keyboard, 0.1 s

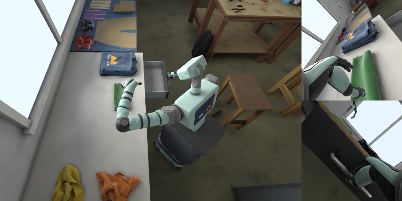R 276 1232 1057, -41 91 -3, -91 -41 -6, 0, tips 13 36 103, 18 47 104, 5 48 104. L -133 994 719, 1 100 -1, 64 -1 -77, 60, tips 13 -3 104, 18 -75 106, 3 -76 105. Base. Camera 1932, 5 85 53, 100 -6 0

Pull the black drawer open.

R> d3 L> x1
